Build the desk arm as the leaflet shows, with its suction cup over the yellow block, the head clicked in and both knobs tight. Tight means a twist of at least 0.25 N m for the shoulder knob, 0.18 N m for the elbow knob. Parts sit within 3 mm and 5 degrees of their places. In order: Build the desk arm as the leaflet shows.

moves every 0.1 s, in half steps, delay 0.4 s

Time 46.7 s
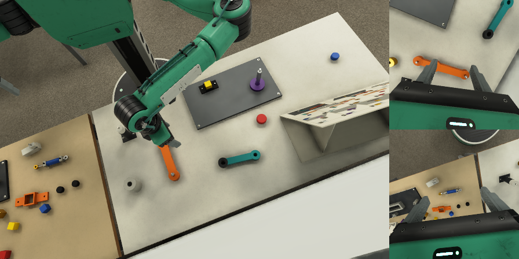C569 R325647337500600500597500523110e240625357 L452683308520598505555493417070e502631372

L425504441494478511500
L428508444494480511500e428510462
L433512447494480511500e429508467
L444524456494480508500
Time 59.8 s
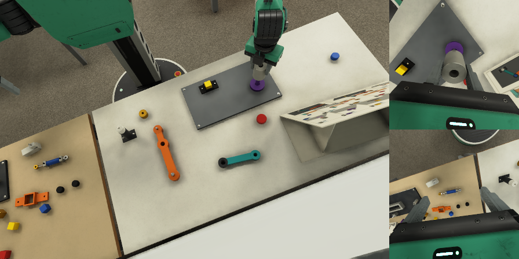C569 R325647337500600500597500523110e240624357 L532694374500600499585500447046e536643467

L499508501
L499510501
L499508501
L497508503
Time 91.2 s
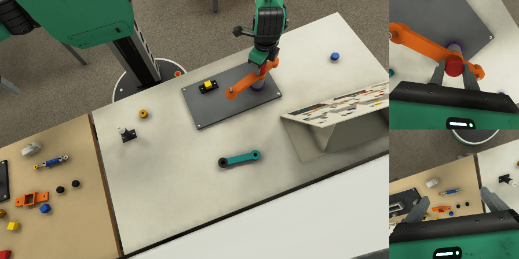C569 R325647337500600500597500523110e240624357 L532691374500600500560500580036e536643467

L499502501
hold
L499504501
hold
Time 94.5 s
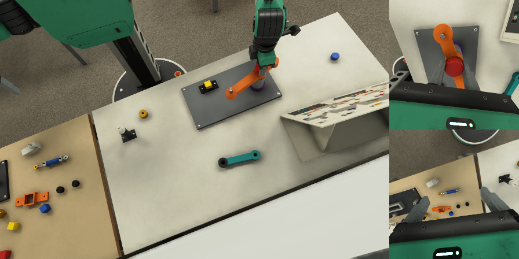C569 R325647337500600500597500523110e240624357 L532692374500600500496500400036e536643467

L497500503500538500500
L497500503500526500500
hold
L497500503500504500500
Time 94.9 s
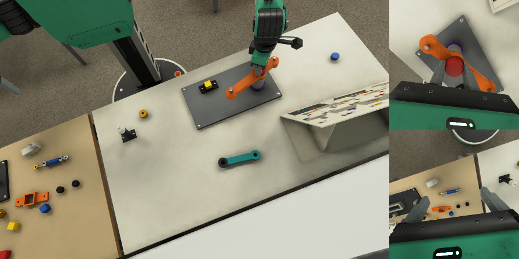C569 R325647337500600500597500523110e240624357 L532692374500600500450500413036e536643467

hold
hold
L497500503500500500506
hold
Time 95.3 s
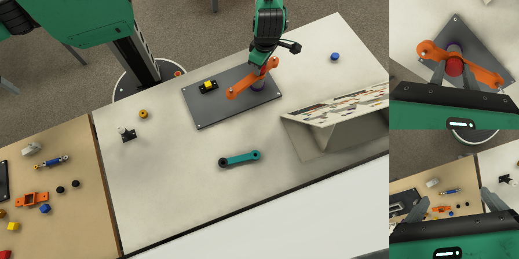C569 R325647337500600500597500523110e240624357 L532692374500600500440500420036e536642467

hold
L497500503500498500500
hold
hold
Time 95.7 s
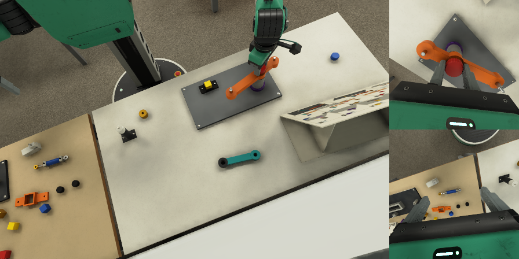C569 R325647337500600500597500523110e240624357 L532692374500600500439500420036e536642467

L497500503500502500500
L497500503500514500500
L497500503500526500500
L497500503500530500500
L497500503500532500500
L498500504500532500500
L498500504500532500500
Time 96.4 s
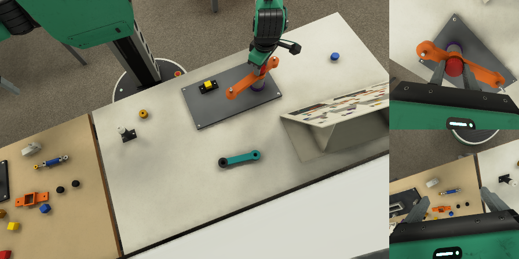C569 R325647337500600500597500523110e240624357 L532692374500600500434500425037e536642467

L498500504500532500500
L497500503500532500500
L497500503500526500500
L497500503500516500500
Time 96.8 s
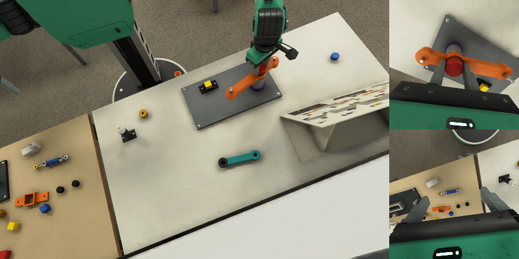C569 R325647337500600500597500523110e240624357 L532692373500600499419500442037e536642467

hold
hold
L499498501500500500519
hold
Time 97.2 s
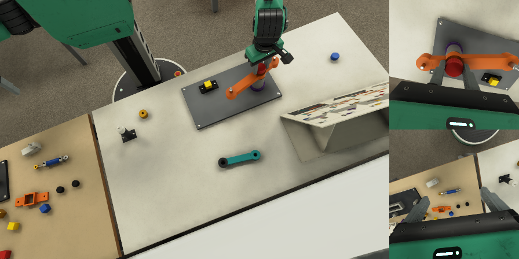C569 R325647337500600500597500523110e240624357 L532692373500600499408500460037e536642467

hold
hold
hold
L499498501500484500500
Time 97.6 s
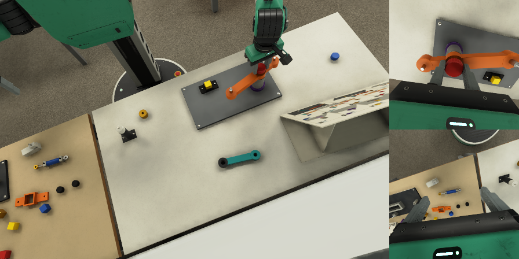C569 R325647337500600500597500523110e240624357 L532692373500600499408500461055e536642467

L499498501500440500500
L499498501500398500500
L500498503500380500500
L500496503499376501500
L499496501497376500500
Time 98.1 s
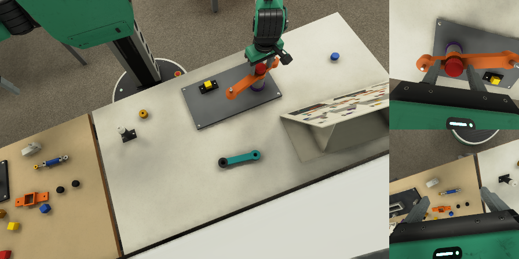C569 R325647337500600500597500523110e240624357 L532692373500600499410500457056e536642467

L497498503500378500500
L497498503500376500500
L499498501500376500500
L500498500500378500500
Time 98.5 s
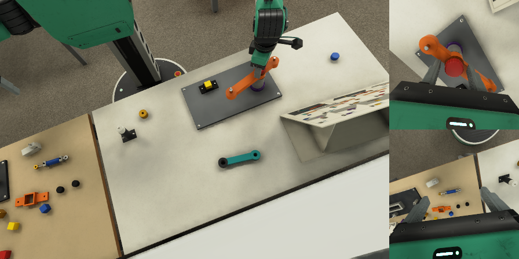C569 R325647337500600500597500523110e240624357 L532692374500600499478499402056e536642467

L499498501499378501500
L499498501499374501500
L499498501499374501500
L499498501500378500500
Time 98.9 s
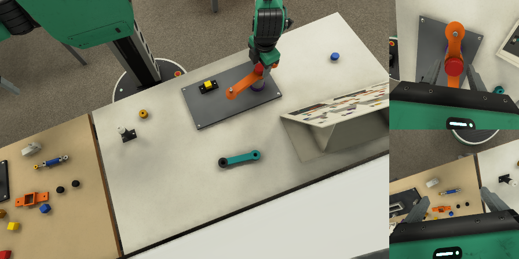C569 R325647337500600500597500523110e240624357 L532692374501600500562499422056e536642467

L497498503500392500500
L499498501500436500500
L499498501
hold
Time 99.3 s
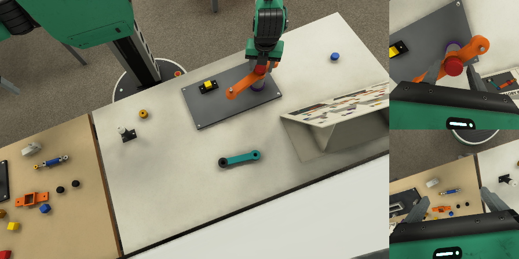C569 R325647337500600500597500523110e240624357 L532692373501600499600499501056e536642467

hold
hold
L499498501500500500496
hold
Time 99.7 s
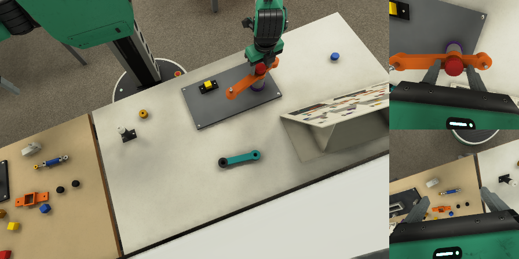C569 R325647337500600500597500523110e240624357 L532692374501600500592499539056e536642467

L499498501500500500496
hold
L499496501499500501496
hold
L499498501500500500496
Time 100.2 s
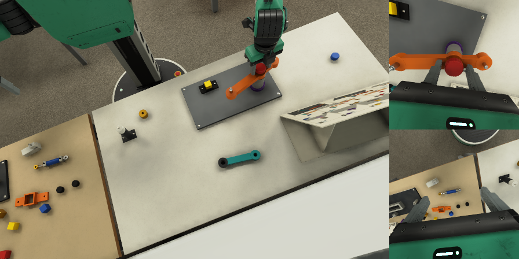C569 R325647337500600500597500523110e240624357 L532692374501600500592499539048e536643466

hold
L499498501500500500496
hold
L499498501499500499496
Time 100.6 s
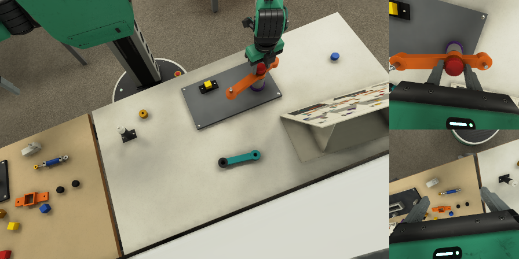C569 R325647337500600500597500523110e240624357 L532692374500600500592500539040e536642467

hold
L499498501500500500500
hold
hold
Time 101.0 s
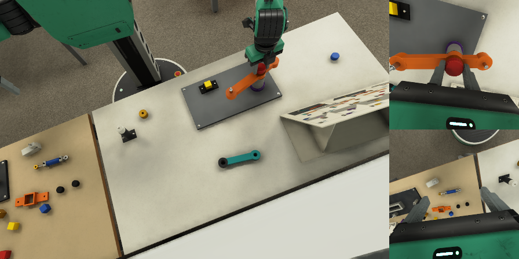C569 R325647337500600500597500523110e240624357 L532692373500600500592500539037e536642467

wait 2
L499498501500510500500
L499498501500540500500
L499498501500568500500
L499498501500580500500
L500498503501582499500
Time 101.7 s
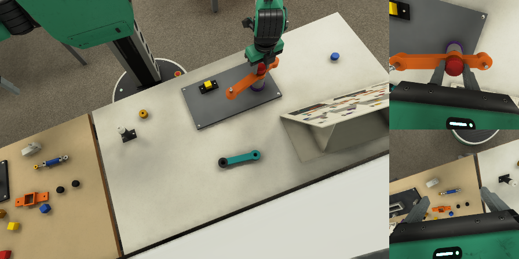C569 R325647337500600500597500523110e240624357 L532692373500600500592500538037e536642467

L500498503500582497500
L500498503499582499500
L500498503499582499500
L499498501501582499500
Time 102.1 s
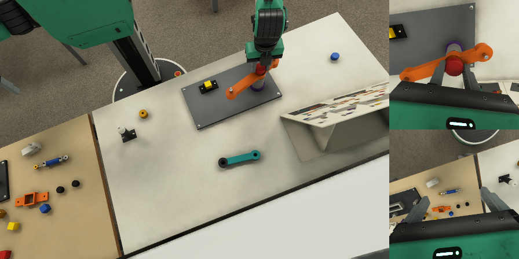C569 R325647337500600500597500523110e240624357 L532692373500600500600500492037e536643467

L499498501501582499500
L499498501500582497500
L500498503499582499500
L498498504499582499500
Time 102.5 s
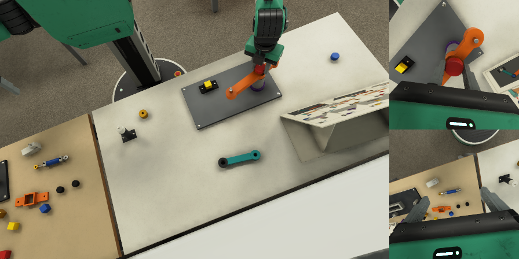C569 R325647337500600500597500523110e240624357 L532692373500600499578500437037e536642467

L498498504499582499500
L497498503500582500500
L499498501500584500500
L499498501500584500500
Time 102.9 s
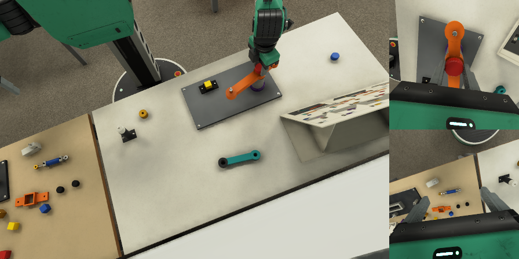C569 R325647337500600500597500523110e240624357 L532692374500600500529499404037e536642467

L499498501500582497500
L499498501500582497500
L499498501500582500500
L499498501500584500500
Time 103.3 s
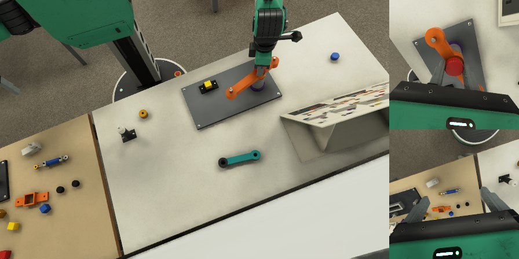C569 R325647337500600500597500523110e240624357 L532692374500600499470499405037e536642467

L499498501500572500500
L499498501500542500500
L499498501500514500500
hold
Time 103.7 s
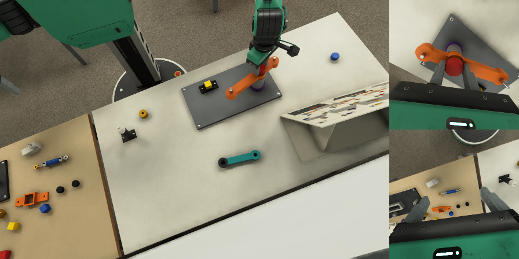C569 R325647337500600500597500523110e240624357 L532692374500600499421500438037e536642467

hold
L499498501500500500520
hold
hold
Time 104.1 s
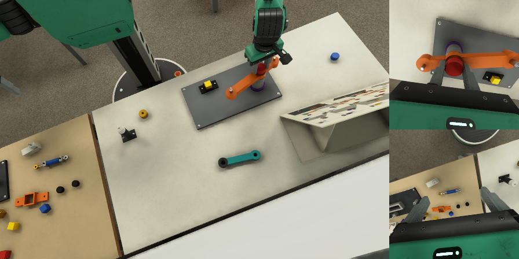C569 R325647337500600500597500523110e240624357 L532692374500600499408500461037e536642467

hold
hold
hold
L499498501500486500500
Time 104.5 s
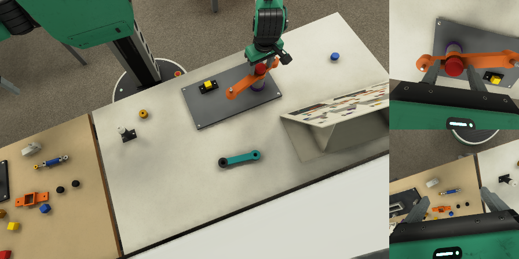C569 R325647337500600500597500523110e240624357 L532692374500600499408500461057e536642467

L499498501500440500500
L499498501500398500500
L499498501500380500500
L500498503500376500500
L500498503499376501500
L499498501497376500500
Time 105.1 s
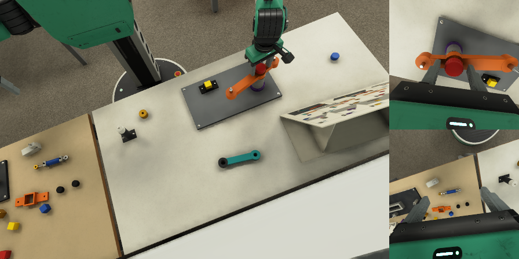C569 R325647337500600500597500523110e240624357 L532692374500600499423500437057e536642467

L499498501500376500500
L499498501500378500500
L499498501500376500500
L499498501500376500500
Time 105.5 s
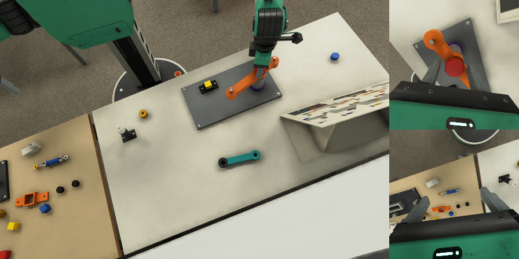C569 R325647337500600500597500523110e240624357 L532692374500600499501499400057e536642467

L499496501499376501500
L499498501499376501500
L499498501499376501500
L497498503500392500500
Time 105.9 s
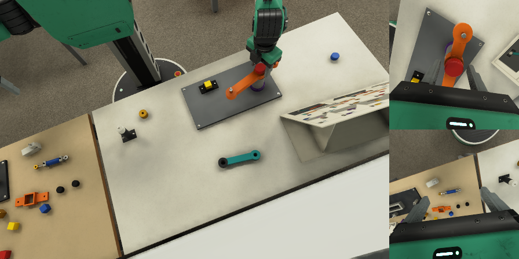C569 R325647337500600500597500523110e240624357 L532692374501600500578499438057e536642467

L497498503500436500500
L497498500
hold
hold
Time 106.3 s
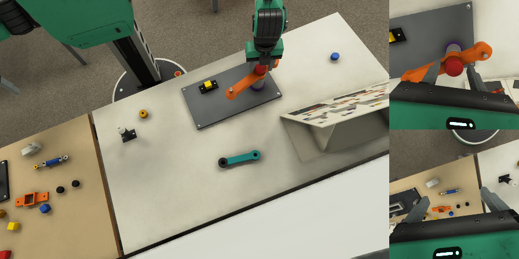C569 R325647337500600500597500523110e240624357 L532692374501600500598499522057e536642467

L500498503500500500500
hold
hold
L499498501500500500496
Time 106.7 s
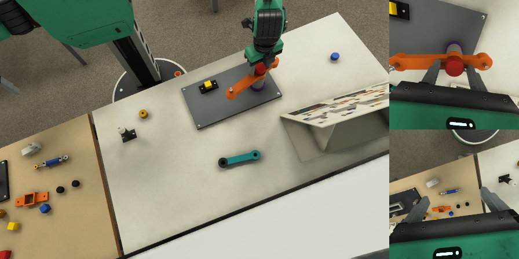C569 R325647337500600500597500523110e240624357 L532692373501600500592499539057e536642466

hold
L499498501500500500496
hold
L499498501500500500496
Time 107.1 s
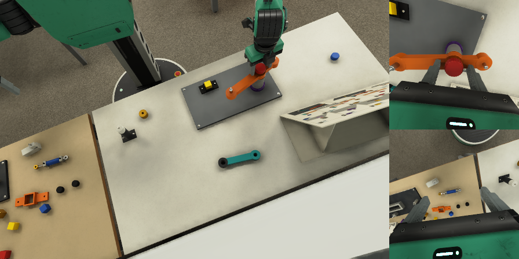C569 R325647337500600500597500523110e240624357 L532692374501600500592499539057e536642467

hold
L499496501500500500496
hold
L499498501499500499496
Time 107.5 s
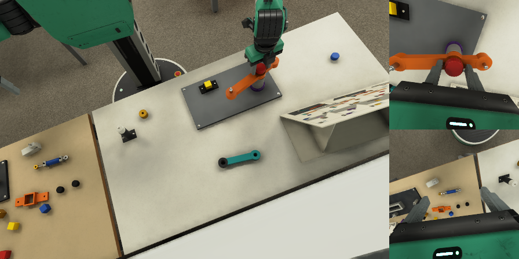C569 R325647337500600500597500523110e240624357 L532693374501600500592499539044e536642466

hold
L499498501500500500496
hold
hold
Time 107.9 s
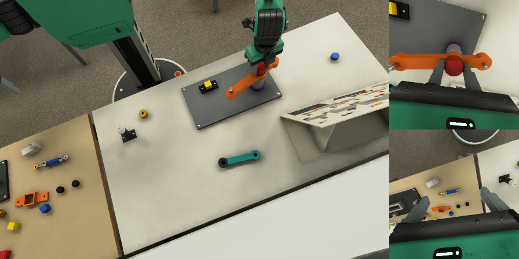C569 R325647337500600500597500523110e240624357 L532692374501600500592499539037e536642466

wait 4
L499498501500510500500
L499498501500540500500
L499498501500568500500
L499498501500580500500
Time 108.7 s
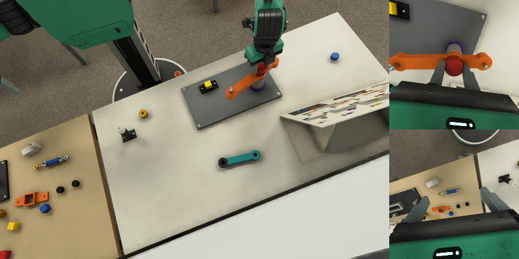C569 R325647337500600500597500523110e240624357 L532692374501600500592499539037e536642466

L499498501500582500500
L499498501500582500500
L499498501500584500500
L499498501499582499500
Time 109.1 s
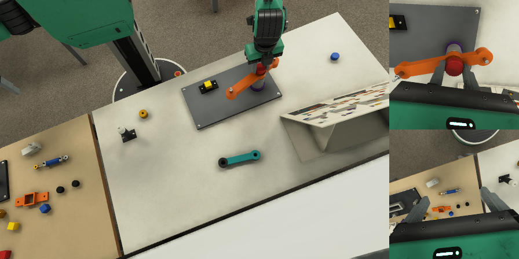C569 R325647337500600500597500523110e240624357 L532692374501600500600499507037e536642467

L499498501499582499500
L499498501501582499500
L499498501500582497500
L499498501499582499500
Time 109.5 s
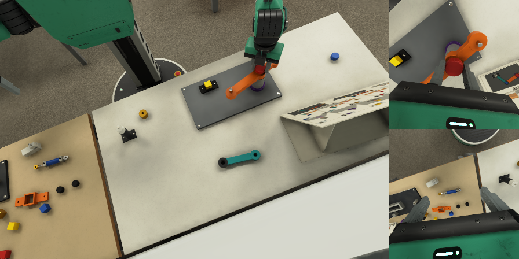C569 R325647337500600500597500523110e240624357 L532692374501600500590499456037e536642467

L499498501500584500500
L499498501499584499500
L499498501499582499500
L499498501500582500500
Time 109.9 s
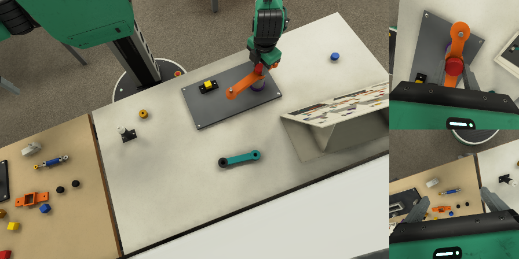C569 R325647337500600500597500523110e240624357 L532692374501600500543499410037e536642467

L499498501500582500500
L499498501499582499500
L499498501499582499500
L499498501500582500500
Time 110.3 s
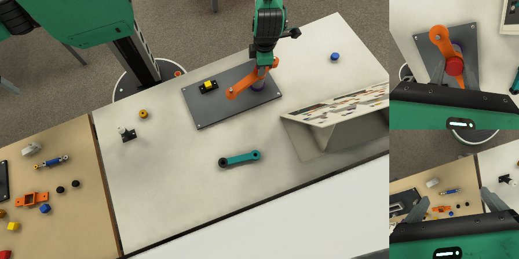C569 R325647337500600500597500523110e240624357 L532692374500600499484499401037e536642467

L499498501500582500500
L499498501500574500500
L499498501499542499500
hold
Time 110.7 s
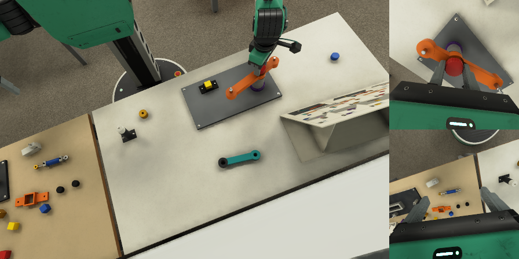C569 R325647337500600500597500523110e240624357 L532692374500600499432499427037e536642467

hold
L499498501500500500520
hold
hold
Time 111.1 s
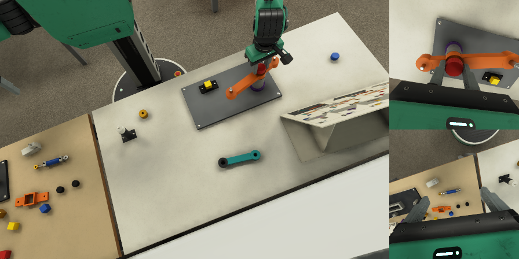C569 R325647337500600500597500523110e240624357 L532692374500600499408499461037e536642467

hold
hold
L499498501500486500500
L499498501500440500500
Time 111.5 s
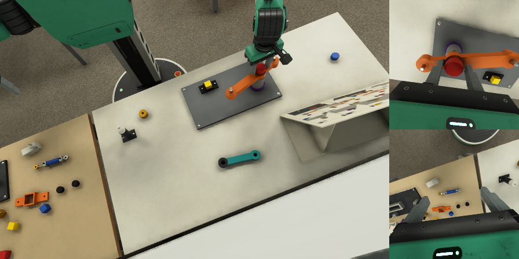C569 R325647337500600500597500523110e240624357 L532692374500600499408499461057e536642467

L499498501500398500500
L500498503500378500500
L500498503500376500500
L499498501500376500500
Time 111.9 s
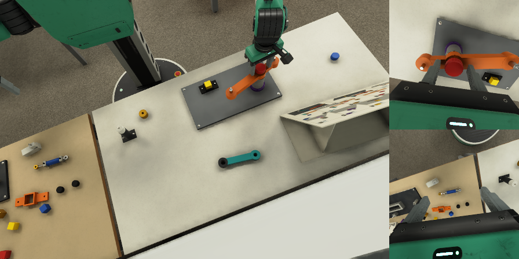C569 R325647337500600500597500523110e240624357 L532692374500600499416499446057e536642467

L499498501497374500500
L499498501497376500500
L499496501500378500500
L497498503501376501500
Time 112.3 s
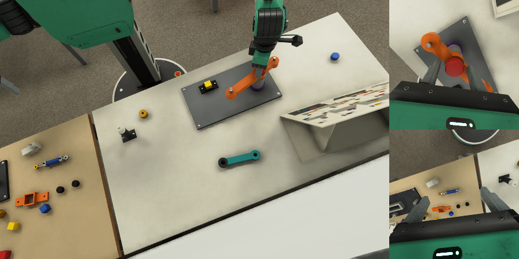C569 R325647337500600500597500523110e240624357 L532692374501600499489499401057e536642467

L499498501499376501500
L499498501499376501500
L499498501500378500500
L497498503500376500500
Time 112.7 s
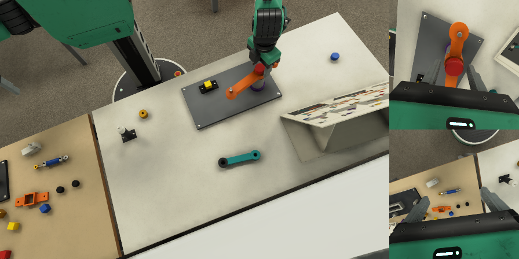C569 R325647337500600500597500523110e240624357 L532692374501600499571499430057e536642467

L499498501500390500500
L499498501499436501500
L499498501499478501500
hold
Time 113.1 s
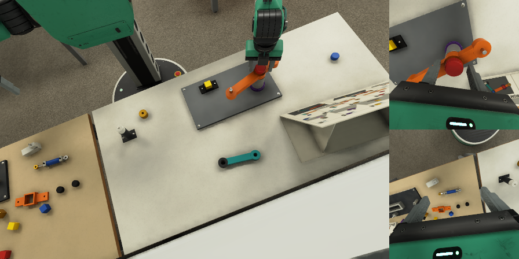C569 R325647337500600500597500523110e240624357 L532692374501600500599499512057e536642467

hold
hold
L500498503500502500496
hold
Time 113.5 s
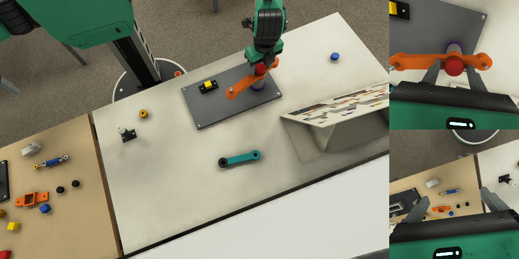C569 R325647337500600500597500523110e240624357 L532692374501600500592499540057e536642467

L497498503500500500496
hold
L499498501500500500496
hold
L499498501500500500496
hold
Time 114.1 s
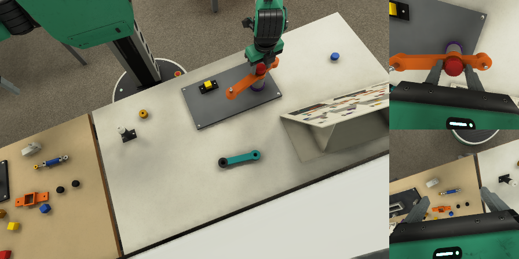C569 R325647337500600500597500523110e240624357 L532692374501600500592499539048e536642467

L499498501500500500496
hold
L499498501500500500496
hold
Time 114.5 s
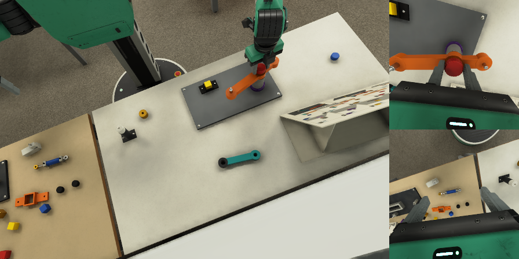C569 R325647337500600500597500523110e240624357 L532692374500600500592500539040e536642467

hold
hold
hold
hold
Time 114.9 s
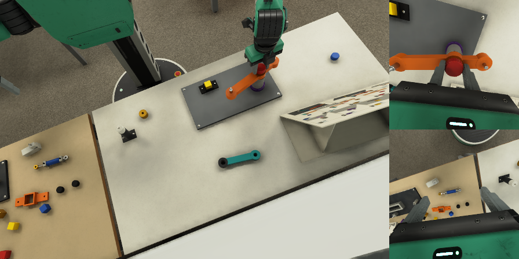C569 R325647337500600500597500523110e240624357 L532692374500600500592500539036e536642467

hold
L499498501499510499500
L499498501499540499500
L500498503501568499500
L500498503501580499500
L499498501500582497500
L499498501500582497500
L499498501500582497500
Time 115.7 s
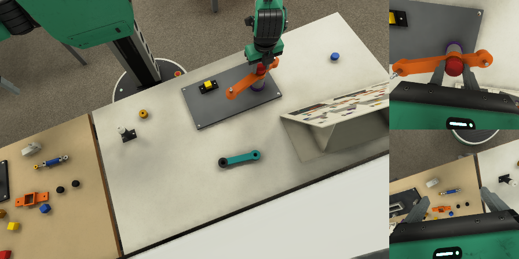C569 R325647337500600500597500523110e240624357 L532692374501600500599500514037e536642467

L499498501500582497500
L499498501500582497500
L499498501499584499500
L499498501499582499500
